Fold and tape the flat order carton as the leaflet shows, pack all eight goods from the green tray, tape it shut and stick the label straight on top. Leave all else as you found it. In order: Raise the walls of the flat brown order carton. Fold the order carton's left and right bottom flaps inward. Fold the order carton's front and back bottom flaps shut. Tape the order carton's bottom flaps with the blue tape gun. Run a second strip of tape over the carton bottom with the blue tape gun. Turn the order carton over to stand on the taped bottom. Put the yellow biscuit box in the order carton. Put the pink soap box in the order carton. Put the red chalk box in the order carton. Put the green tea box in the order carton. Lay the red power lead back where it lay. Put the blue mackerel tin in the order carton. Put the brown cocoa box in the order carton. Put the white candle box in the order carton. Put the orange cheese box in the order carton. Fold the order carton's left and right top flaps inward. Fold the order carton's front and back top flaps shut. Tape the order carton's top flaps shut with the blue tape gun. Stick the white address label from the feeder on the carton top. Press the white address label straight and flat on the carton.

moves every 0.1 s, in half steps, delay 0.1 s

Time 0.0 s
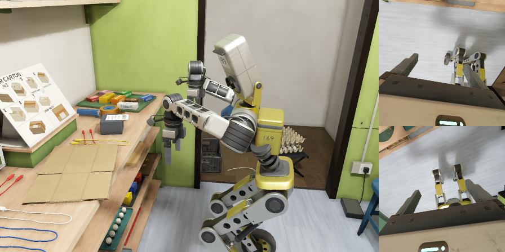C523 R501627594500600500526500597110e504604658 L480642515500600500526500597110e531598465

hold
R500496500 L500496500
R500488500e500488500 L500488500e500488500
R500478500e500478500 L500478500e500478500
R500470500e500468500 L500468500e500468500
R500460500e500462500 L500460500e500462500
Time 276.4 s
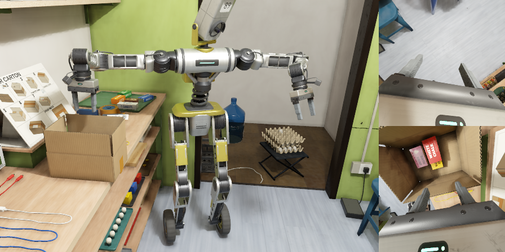C523 R389609553498600498402498517064e387573622 L630626585524591466420499440090e642579671

R492500594497516501500
R491500592497514501500
R491500587496514500500
R492500578498512499500
R493500568498510499500
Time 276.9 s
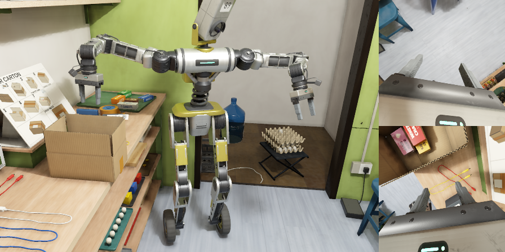C523 R387609578496600495405498531064e388556651 L630626585524591466420499440090e642579671

R496502544500506500500
R499502518
hold
R500500500500500500500
hold
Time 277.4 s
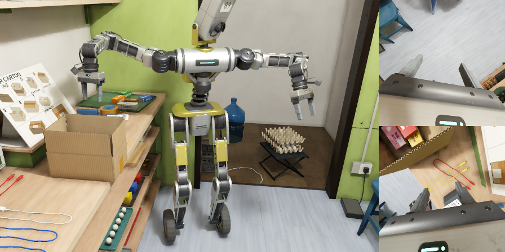C523 R386610586496600495406498534064e391553661 L630626585524591466420499440090e642579671

hold
B500500497
B500500490
B500500481
B500500472
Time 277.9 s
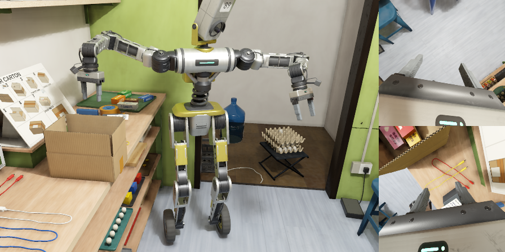C523 R384610590496600495407498537064e391553665 L628626581523591465418499443090e642579667

L498500499 B500500463
R497500501 B500500455
B500500447
R499500502500502500500 B500500440
L498500499 B500500435
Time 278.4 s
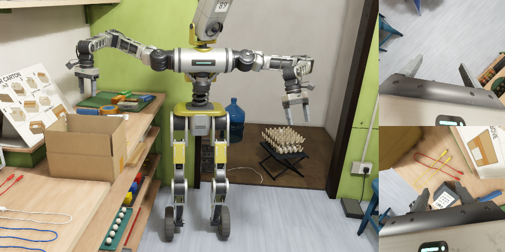C523 R372609614495600496416498554064e393553687 L610626561517591462409499458090e640579643

B500500430
B500500426
B500500423
B500500420
B500500419
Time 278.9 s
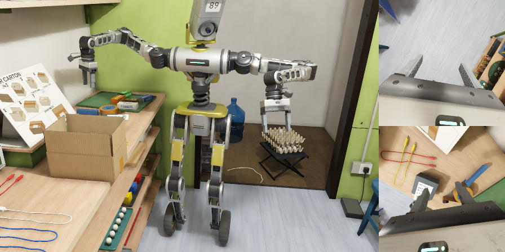C523 R364610651494600497432498573064e401553712 L581626539506591459402499483090e632579614

L498500499 B500500419
B500500421
B500500423
B500500426
B500500430
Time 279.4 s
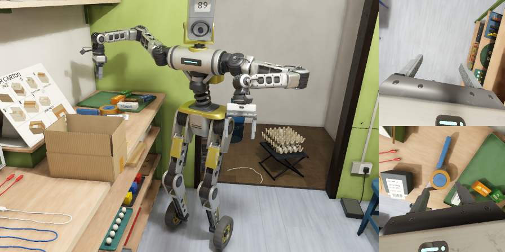C523 R367610700493600499460498591064e425553749 L536626523493591459401499516090e606580574

B500500435
L503500499 B500500441
B500500448
B500500455
B500500463
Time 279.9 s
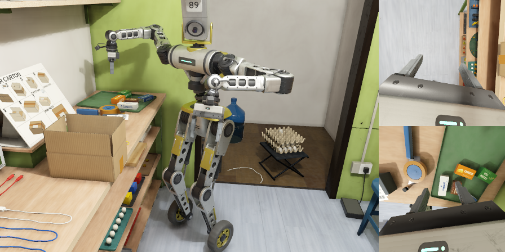C523 R378610730493600500480498598064e445553765 L505626521484591461407499537090e585579556

B500500472
R499500497 L502500501 B500500481
B500500490
R499500497500498500500 L503500499
hold
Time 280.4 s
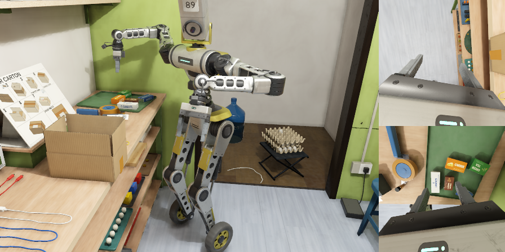C523 R383610738493600501487498599064e451553769 L496626522481591462410499543090e578579552

hold
hold
R498512515499506502540
R498524531501512503500
R498532547501516503500
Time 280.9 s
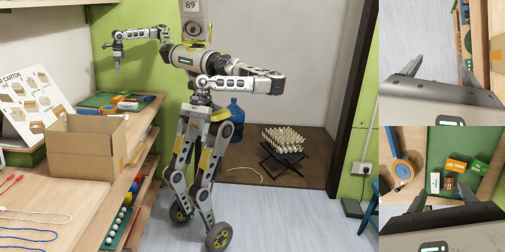C523 R382612741492600501490498599104e453553769 L497626522481591462409499542090e578579552

R496540560500520504500
R494550570500526507500
R496556576500528507500
R496558583500528507500
R495558585500530507500
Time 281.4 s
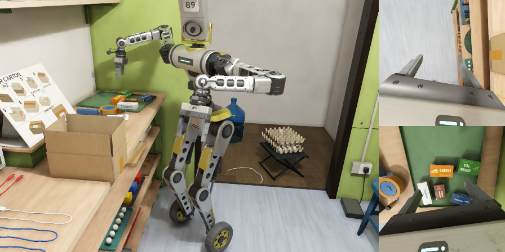C523 R381624758488599503511498599104e457554770 L497626522481591463409499542090e578579552

R496558583502530508500
R496558576502528508500
R496552571501526505500
R495546564501524505500
R496536551500518504500
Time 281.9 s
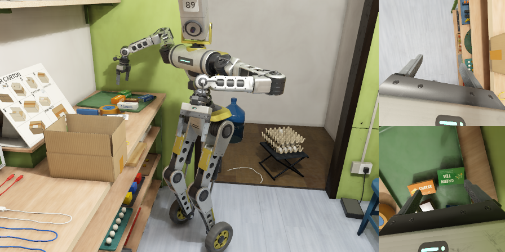C523 R380640779484598508537499593104e456558771 L497626522481591463409499543090e578579552

R499526538500514504500
R500514521
hold
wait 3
R500500500
R498500499
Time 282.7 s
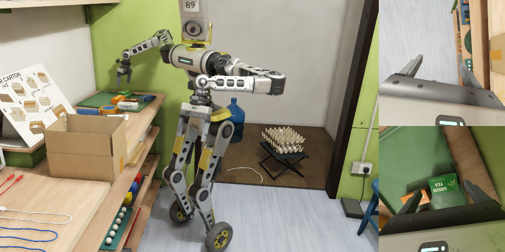C523 R380645786482598509545500590104e455561772 L497626522481591462409499542090e578579552

hold
hold
hold
R502510501500500500496
R504522500500502500500
R503530502
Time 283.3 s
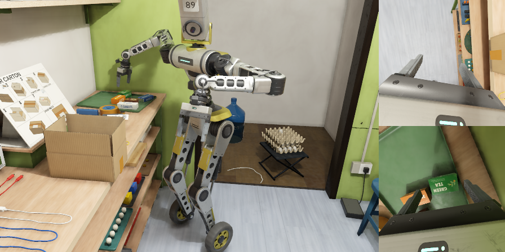C523 R380646786482598509545500589100e454562772 L497626522481591462409499542090e578579552

R503534502500502500500
R502536501e490518501
R500538500
R502536501
R502534501
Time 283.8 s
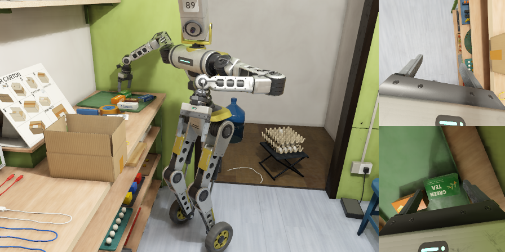C523 R380655786482598509546500589100e452565772 L497626522481591463409499543090e578579552

R500530500
R500524500
R500512500
R500504500
hold
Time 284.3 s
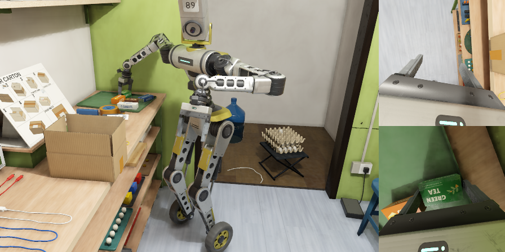C523 R381662787482598509546500589100e449567771 L497626522481591462409499542090e578579552

hold
R500500500501500498495
hold
R500500500500500500495
hold
R500500500500500500495
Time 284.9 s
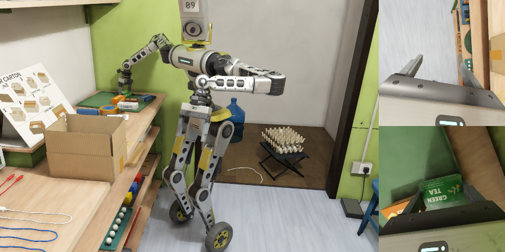C523 R381662787482598510546499589090e449567771 L497626522481591462409499542090e578579552

hold
R500500500500500500495
R501500498500500500504
hold
R500500500
hold
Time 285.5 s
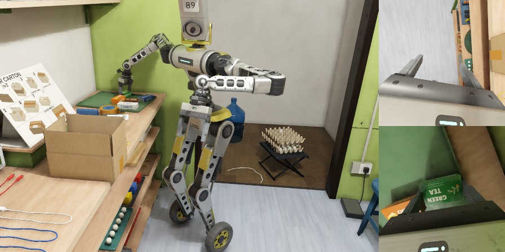C523 R381662786482598510546499589088e449567771 L497626522481591462409499542090e578579552

R500496500
R500480500
R499464502
R502452501
R501444498
R500444496500502500500
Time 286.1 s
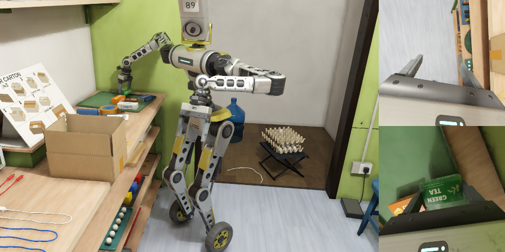C523 R381653787482598510546499589088e453563772 L497626522481591462409499542090e578579552

R498450487500504500500
R494454466500510500500
R492458442500518500500
R492460422500526500500e496478495
R494460411499530502500
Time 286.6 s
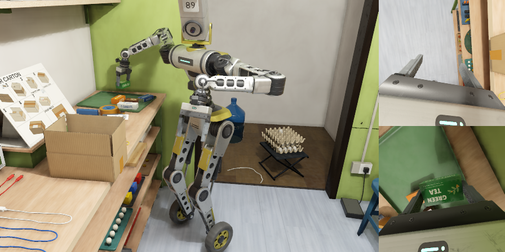C523 R380641779483598511553499585088e455558771 L497626522481591462409499542090e578579552

R494456411499530502500
R492454417500528500500
R493450424498526499500
R493448432498526499500
R493446436500526500500
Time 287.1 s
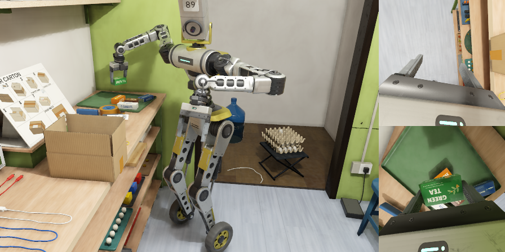C523 R378629756486598516574500568088e451553769 L496626522482591462409499542090e578579552

R492448438500524500500
R494450441499522502500
R495452449499522502500
R496456454498520499500
R496460459498518499500
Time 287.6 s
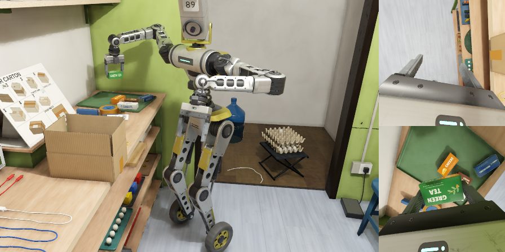C523 R376614740489598518587500549088e443553767 L497626522481591462409499542090e578578552

R497466466500514500500
R497472473500512500500e478514494
R499484486
R500494496500502500500
hold
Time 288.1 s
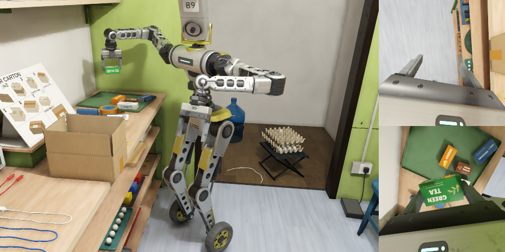C523 R375606732492598519593500538088e437555765 L496626522481591462409499543090e578579552

hold
hold
B500500505
B500500513
R500500500 B500500522
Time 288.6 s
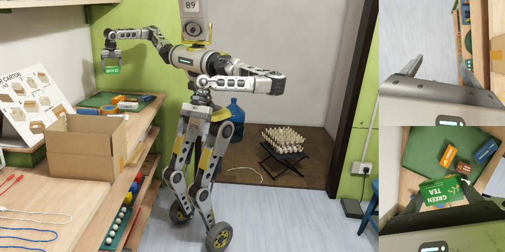C523 R375606730492598519592500539088e437555765 L498626522482591462409499542090e579579552

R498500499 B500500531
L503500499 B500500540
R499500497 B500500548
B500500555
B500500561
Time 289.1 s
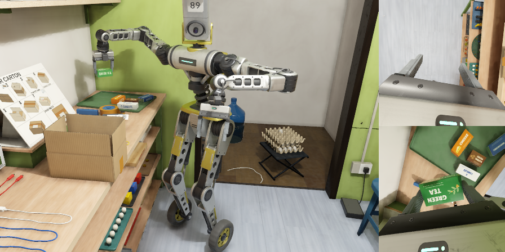C523 R366606709489598517586500552088e424555754 L519626521487591460404499528090e593579562

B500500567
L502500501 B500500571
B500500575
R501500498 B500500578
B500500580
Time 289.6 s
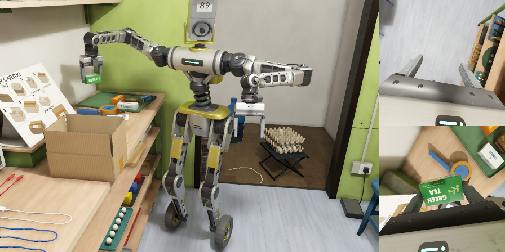C523 R360606669485598514569500573088e404555728 L557626529499591458400499501090e617578587

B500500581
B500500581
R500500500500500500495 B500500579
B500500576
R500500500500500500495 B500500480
